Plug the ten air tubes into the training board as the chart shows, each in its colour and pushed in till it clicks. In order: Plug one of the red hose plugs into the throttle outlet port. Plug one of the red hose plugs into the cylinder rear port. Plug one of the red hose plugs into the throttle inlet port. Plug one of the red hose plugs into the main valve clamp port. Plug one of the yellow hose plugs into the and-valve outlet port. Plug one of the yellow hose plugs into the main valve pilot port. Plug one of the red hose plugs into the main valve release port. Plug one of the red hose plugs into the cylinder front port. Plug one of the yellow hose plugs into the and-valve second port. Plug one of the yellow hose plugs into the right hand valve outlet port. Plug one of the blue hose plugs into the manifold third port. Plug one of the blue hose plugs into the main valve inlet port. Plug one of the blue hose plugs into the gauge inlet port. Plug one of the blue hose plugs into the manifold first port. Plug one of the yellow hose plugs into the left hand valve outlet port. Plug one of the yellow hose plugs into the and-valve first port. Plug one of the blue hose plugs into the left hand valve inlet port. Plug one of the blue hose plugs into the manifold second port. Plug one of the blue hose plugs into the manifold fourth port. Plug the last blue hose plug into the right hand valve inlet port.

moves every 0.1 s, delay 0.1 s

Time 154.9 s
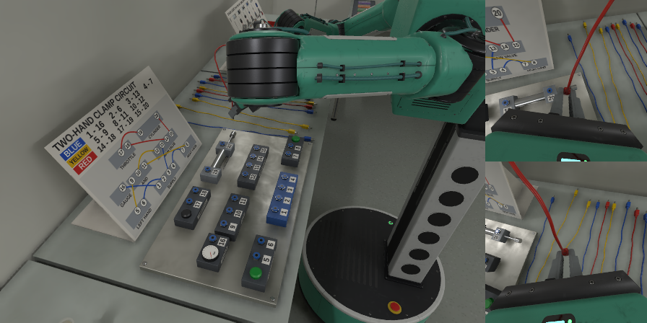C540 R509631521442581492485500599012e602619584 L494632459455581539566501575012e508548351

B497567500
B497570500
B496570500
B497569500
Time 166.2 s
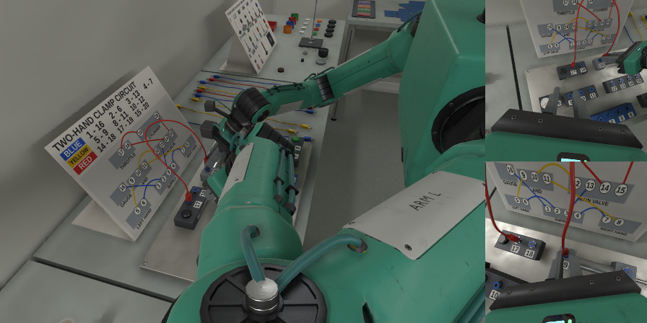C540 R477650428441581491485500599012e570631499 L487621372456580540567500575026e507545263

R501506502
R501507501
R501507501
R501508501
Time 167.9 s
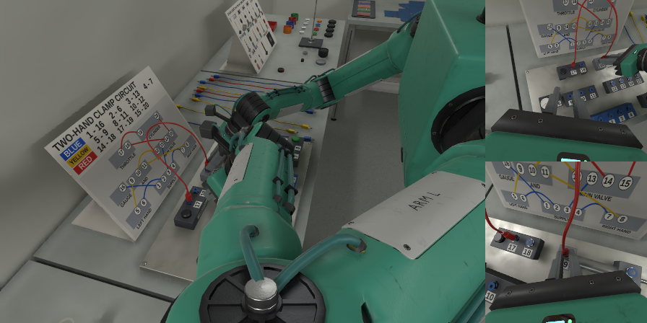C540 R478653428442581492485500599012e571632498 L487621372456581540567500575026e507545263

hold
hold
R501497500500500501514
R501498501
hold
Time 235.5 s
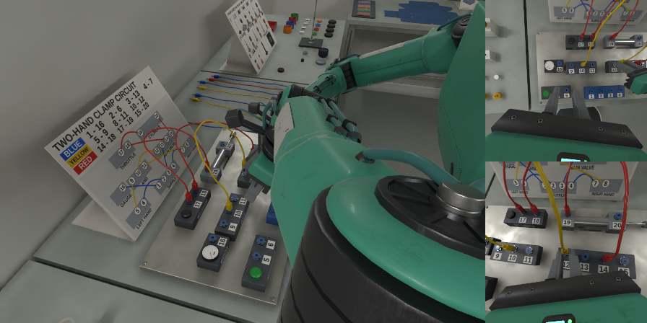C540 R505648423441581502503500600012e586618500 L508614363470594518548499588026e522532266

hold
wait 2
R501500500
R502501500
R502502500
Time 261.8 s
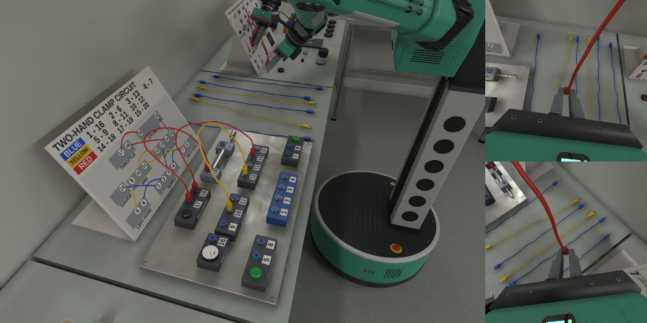C540 R514622581457581460431499572012e610603656 L525620519445581522537500593012e539532426

hold
hold
R501499499 L501499500
B499505500
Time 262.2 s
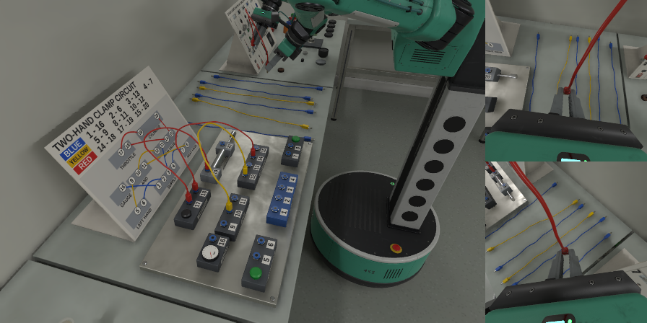C540 R514622581457581460431500573012e610603656 L525620519445581522537500593012e539532426

B497513500
B496523500
B494533500
B492542500
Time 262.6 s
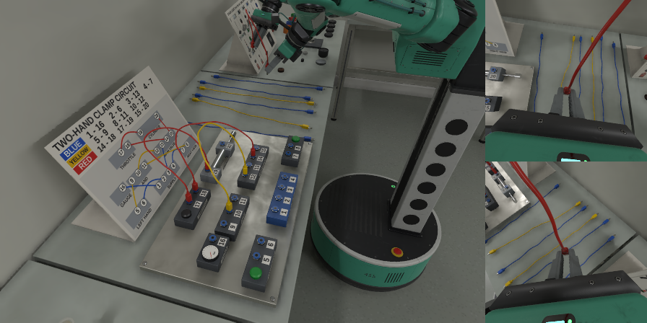C540 R513622572457581459431500572012e609603647 L524620511445581522537500593012e538532417

B490549500
B489556500
B488562500
B487566500
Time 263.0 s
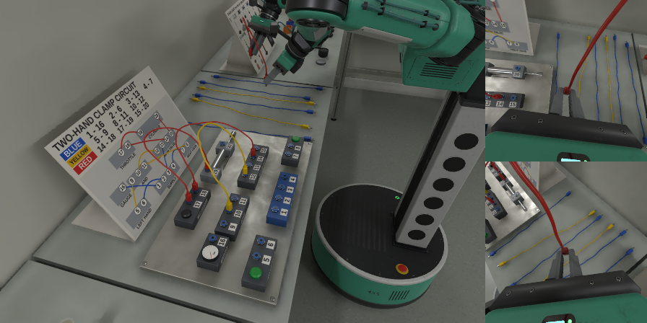C540 R511622549457581460431500572012e606603624 L521620488445581522537500593012e535532394

B487569501
B487570501
B487570500
B486569500
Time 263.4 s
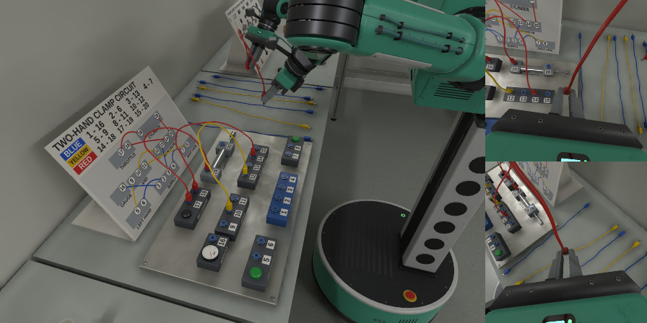C540 R507622519457581460431500572012e603603595 L518620458445581522537500593012e532532365

B487566500
B488562500
B489556500
B490550500
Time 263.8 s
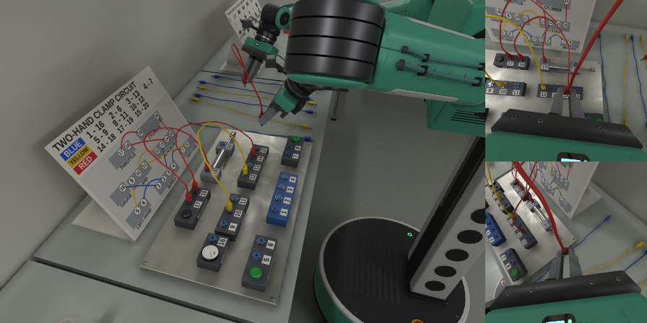C540 R504622493457581460431499572012e600603568 L515620431445581522537499593012e529532338

B492542501
B494533501
B496523500
B497514500
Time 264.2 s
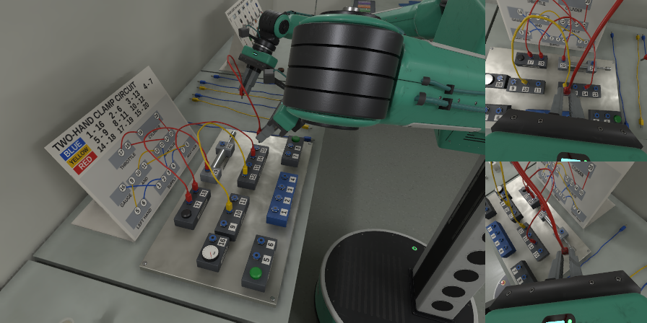C540 R503622477457581460431499572012e598603554 L513620416445581522537499593012e528532324

hold
hold
hold
R501499500
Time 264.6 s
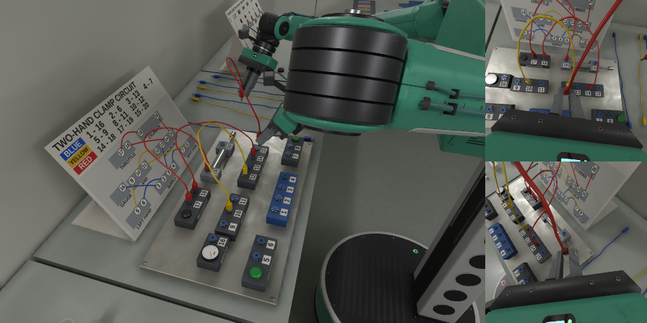C540 R503622477457581460431500572012e598603552 L513620415445581522537500593012e528532322

hold
hold
hold
hold
hold
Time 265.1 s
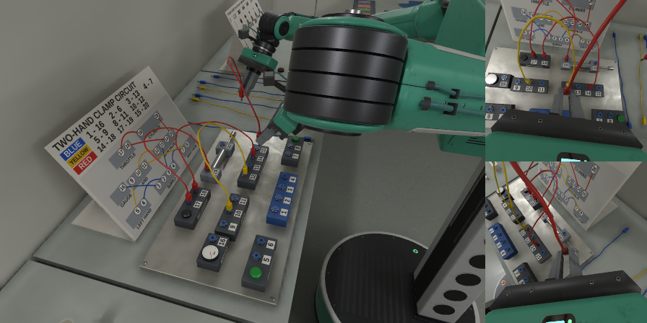C540 R503622477457581460431500572012e598603552 L513620415445581522537500593012e528532322

hold
R495501494 L502500500
R488505486 L502502501
R480512477 L503503502
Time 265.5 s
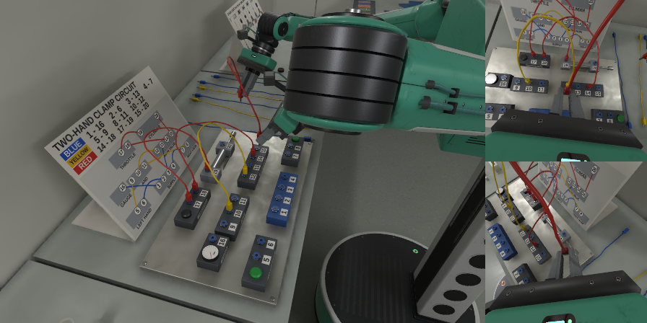C540 R501623475457581460431500572012e597603552 L514620415445581522537500593012e528532322

R476518471 L503504503
R476523471 L504505503
R479527474500501501500 L505505504
R484533481 L505505504
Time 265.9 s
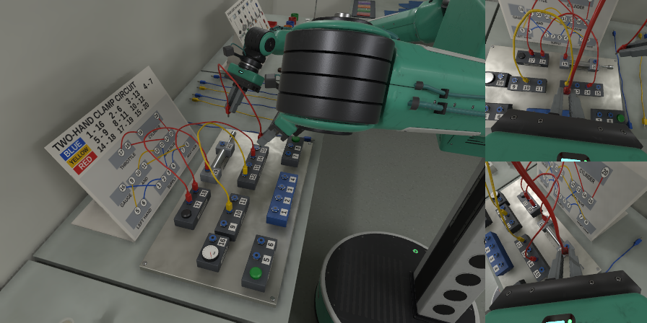C540 R490633463458581460431500572012e587608539 L515622417445581522537500593012e526534325

R490538487 L504504504
R496534494 L503503503
R501525498 L503502502
R502513501
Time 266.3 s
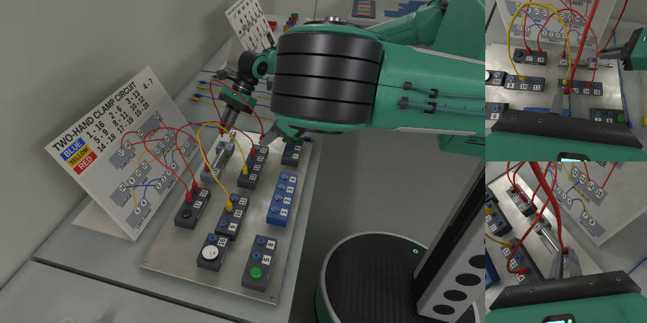C540 R487646459457581460431499573012e587614534 L516624418445581522537500593012e525535327

hold
hold
hold
hold
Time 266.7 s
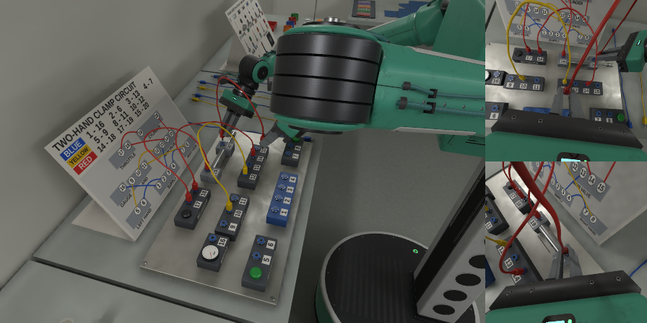C540 R487648459457581460431499573012e587614534 L516624418445581522537500593012e525536327

hold
hold
hold
hold
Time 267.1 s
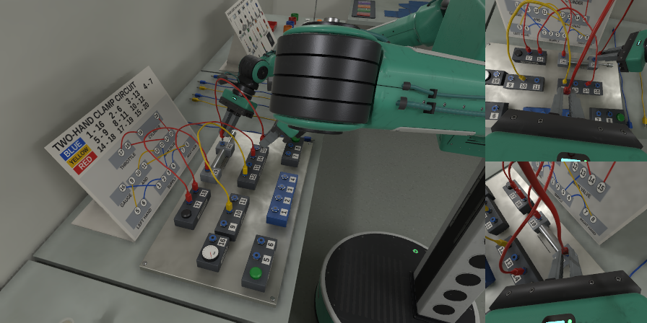C540 R487648460457581460431499573012e587614534 L516624418445581522537500593012e525535327

hold
R500499500
R499501500
R499502499
R500503499
R500503499
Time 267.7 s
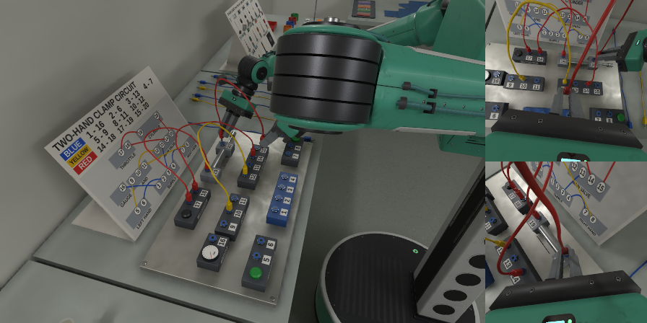C540 R487649459457581460431499573012e587615534 L516624418445581522537500593012e525535327

R500503500
R500504500
R501504500
R501506499
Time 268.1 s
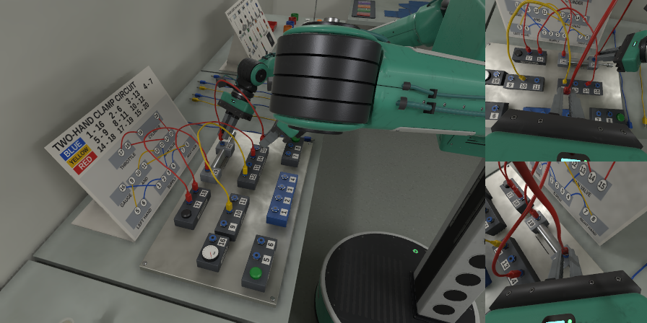C540 R486650459457581460431499573012e587615533 L516624418445581522537500593012e525535327

R501508499500500499500
R501510499
R501513500
R501515500
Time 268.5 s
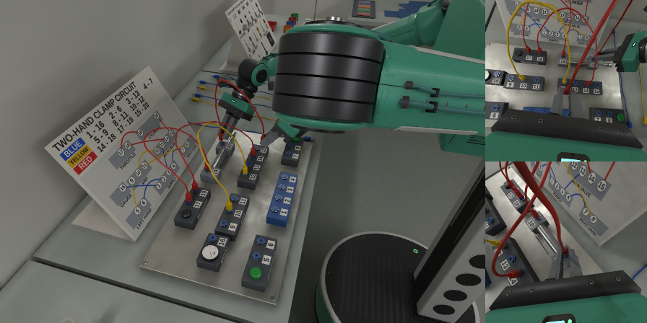C540 R486650459456580459431499573012e587616533 L516624418445581522537500593012e525536327

R501517500
R500519499
R499500500500500500500
R500501500501500498500
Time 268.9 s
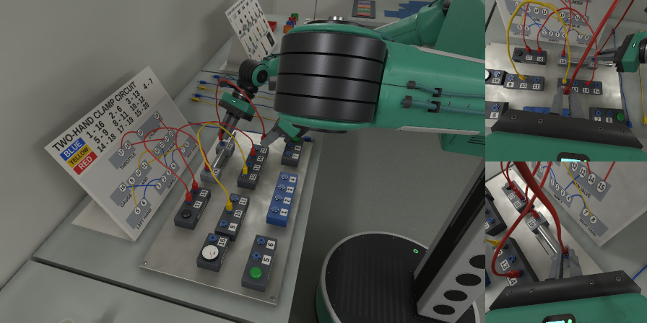C540 R486650459455579458431499573012e588616533 L516624418445581522537500593012e525536327

hold
R502501499
hold
hold
